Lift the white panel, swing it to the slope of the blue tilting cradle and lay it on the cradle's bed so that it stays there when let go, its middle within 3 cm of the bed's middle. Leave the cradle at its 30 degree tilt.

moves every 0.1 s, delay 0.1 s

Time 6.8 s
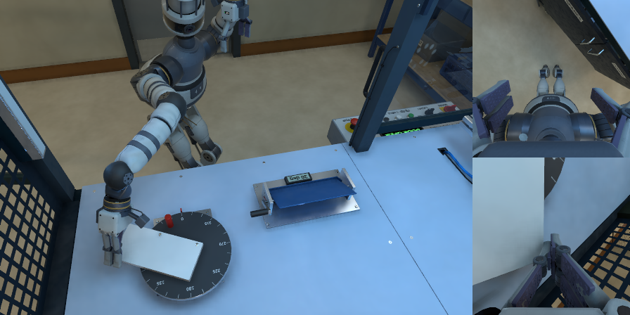C548 R424698336485581443479441422000e457650432 L502639504500600500446500416120e513611564

R501485503508500495540
R501484505512499492540
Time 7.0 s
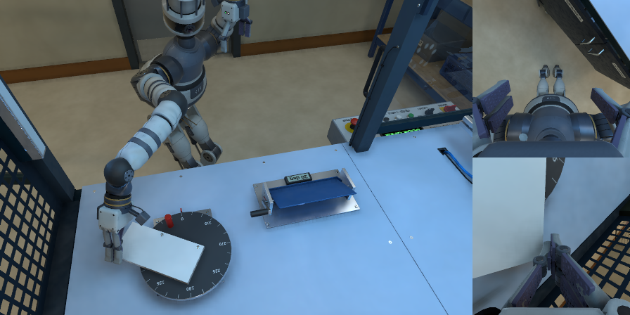C548 R424695337488584447477446419000e454648431 L502639504500600500446500416120e513611564

R503487511515498490540
R505492517516498490540
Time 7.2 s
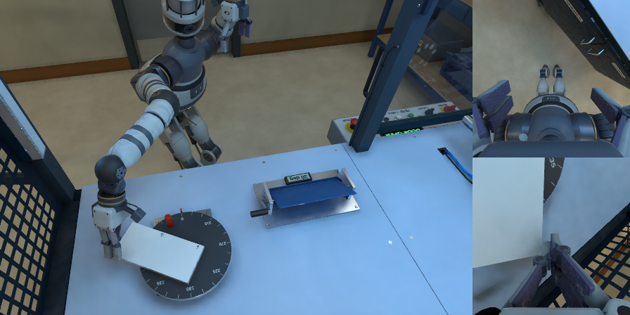C548 R425692339494590456475456414004e448646429 L502639504500600500446500416120e513611564

R506497519515498490540
R506500519514498490540
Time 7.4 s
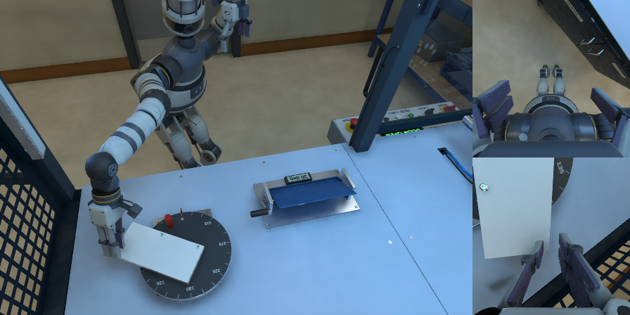C548 R426691343501594466473467410044e443645427 L502639504500600500446500416120e513611564

R506502516512498491540
R504504512509498493540
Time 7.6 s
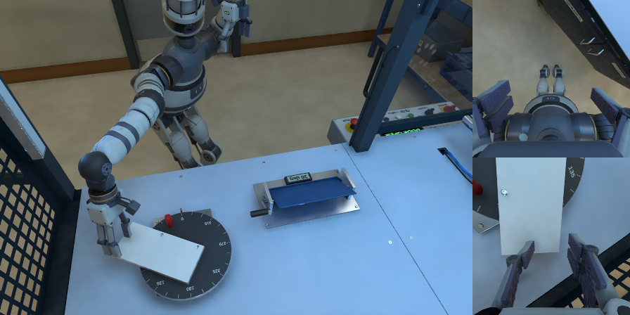C548 R427692346507596474473477407079e439644426 L502639504500600500446500416120e513611564

R504506509508498494540
R503507507507499495524
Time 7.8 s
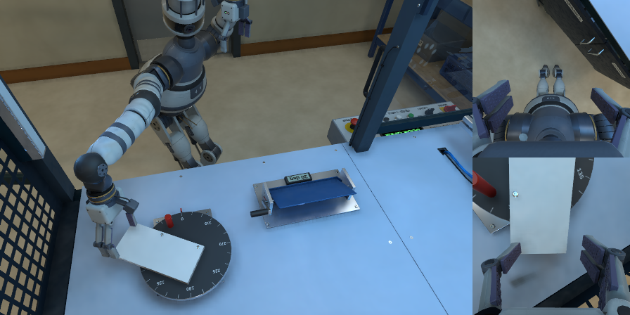C548 R428693348511597479473483405106e437645425 L502639504500600500446500416120e513611564

R503507506506499495500
R503507506506499495500
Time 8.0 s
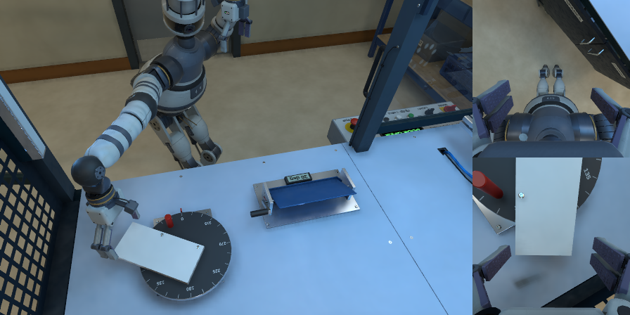C548 R428694349514598484473488405120e434646424 L502639504500600500446500416120e513611564

R502506506505499496500
R501504504503499498500
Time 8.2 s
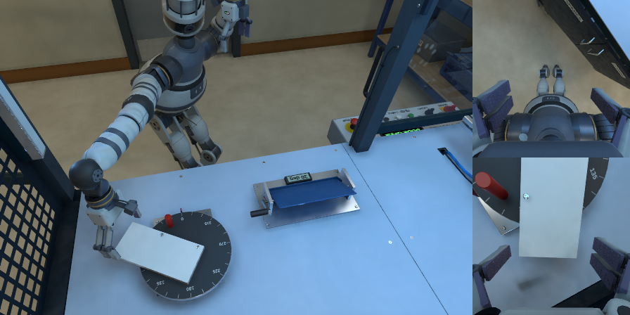C548 R429696351517598487473492404120e432648424 L502639504500600500446500416120e513611564

hold
hold
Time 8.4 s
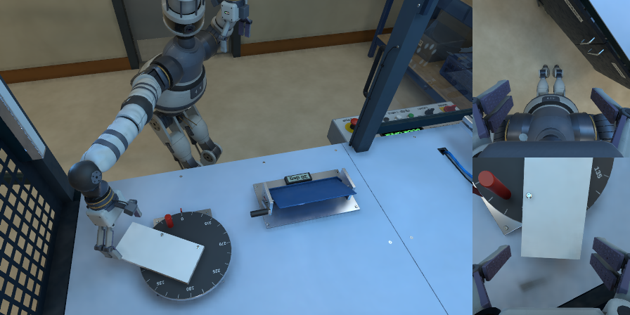C548 R429696351518598488474493404120e432648424 L502639504500600500446500416120e513611564

hold
R501503498501503501500
R503505497502505503500
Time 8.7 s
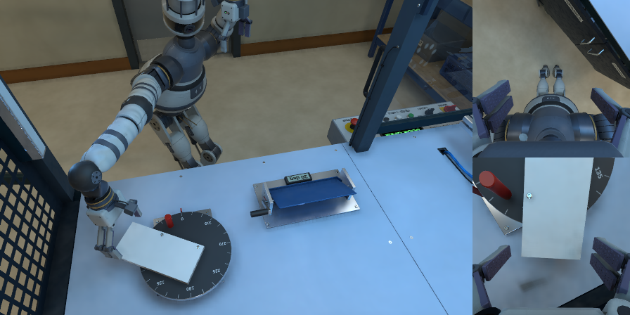C548 R429696351518598488473494404120e432648423 L502639504500600500446500416120e513611564

R503508497502506503500
R502509498501505502500
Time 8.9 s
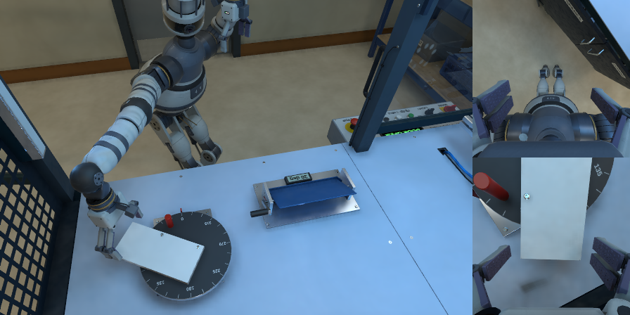C548 R430697350515598490470495405120e431651422 L502639504500600500446500416120e513611564

R501511499501503501500
R501510499502501500500
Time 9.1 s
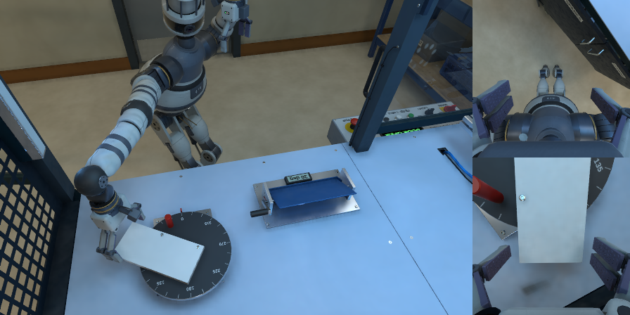C548 R430699350514599490466495406120e432652422 L502639504500600500446500416120e513611564

R500507499
hold
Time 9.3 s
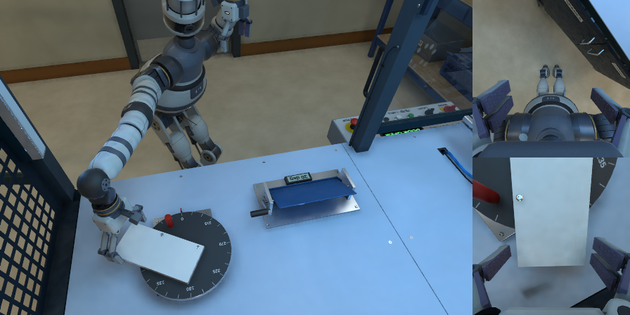C548 R430702350513599491466496406120e430654421 L502639504500600500446500416120e513611564

hold
R500500500500500500460
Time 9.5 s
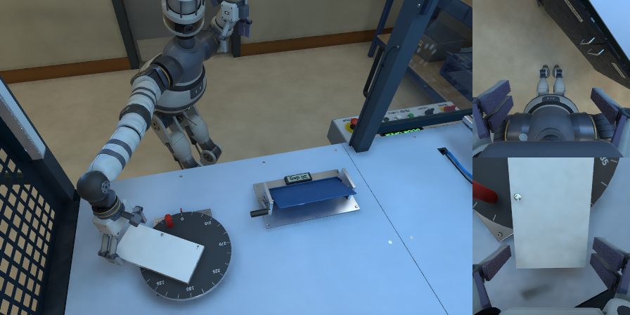C548 R430702350514599491466497406120e430654421 L502639504500600500446500416120e513611564

R500500500500500500460
R500500500500500500460
hold
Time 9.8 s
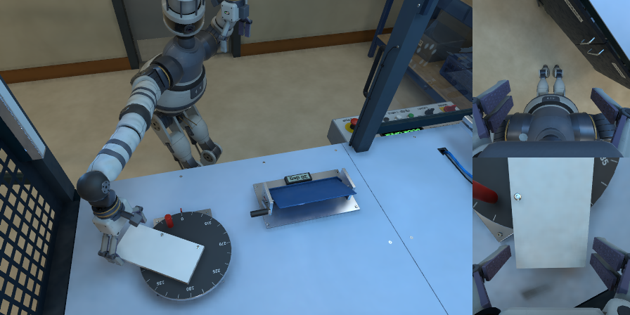C548 R430702350514599492466497406119e430654421 L502639504500600500446500416120e513611564

R500500500500500500460
R500500500500500500490
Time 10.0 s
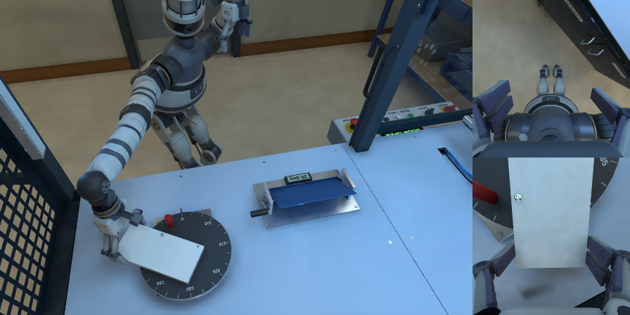C548 R430702350514599491466496406104e430654421 L502639504500600500446500416120e513611564

R500499500499500500490
R500490500497500501490
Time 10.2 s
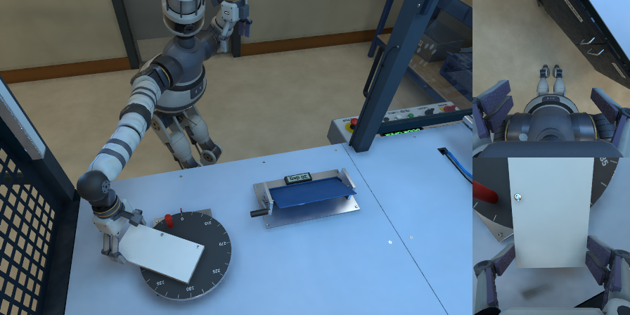C548 R430702350514599491466496406104e431653422 L502639504500600500446500416120e513611564

R500479500495500502500
R500467501494500503500e514481509
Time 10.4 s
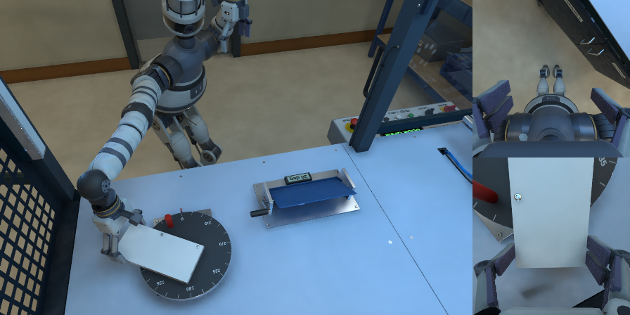C548 R430699350513599489466494406104e434650423 L502639504500600500446500416120e513611564

R500461501493500503500
R501463500494500502500
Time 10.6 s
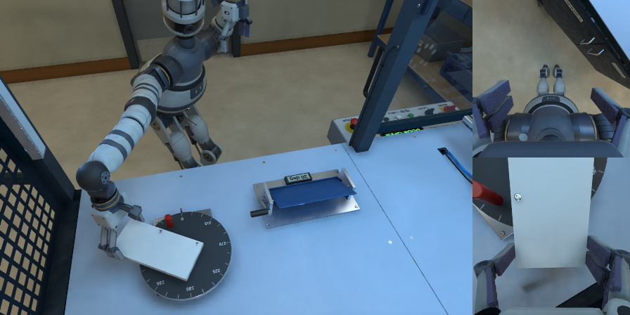C548 R430692350511598484466488407104e436645425 L502639504500600500446500416120e513610564

R500471500495500501500
R500483500497500501500
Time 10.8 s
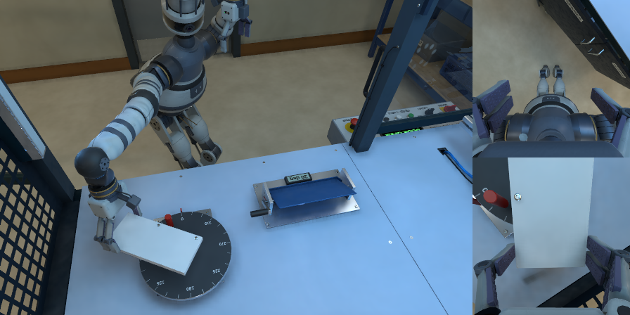C548 R430685350509598480466484407104e437642427 L502639504500600500446500416120e513610564

hold
hold
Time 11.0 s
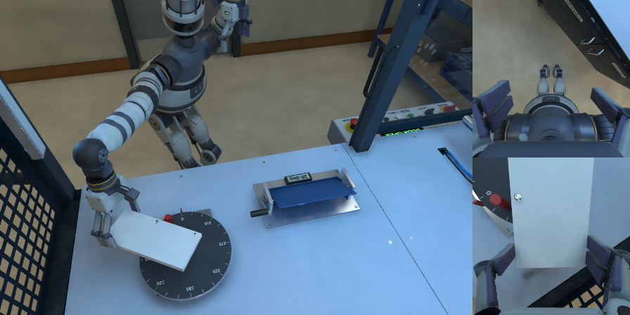C548 R430682350508597478466482408104e437641427 L502639504500600500446500416120e513610564

hold
hold
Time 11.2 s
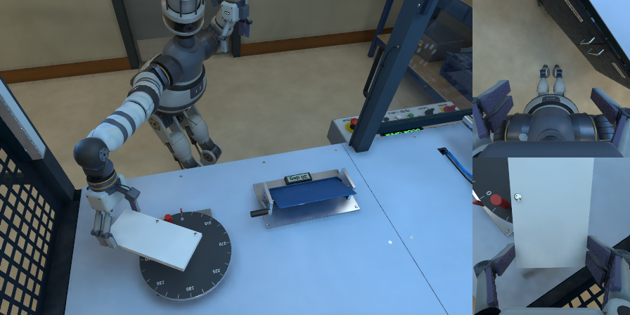C548 R430682350508597478466482408104e437641427 L502639504500600500446500416120e513610564

Re496496500
Re492491502
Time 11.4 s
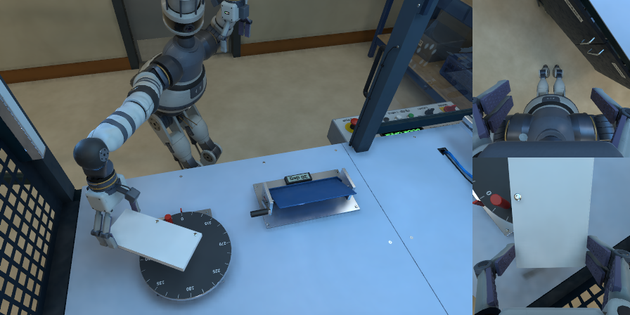C548 R430682350508597479466482407104e437641427 L502639504500600500446500416120e513610564

Re491490502
Re491490503
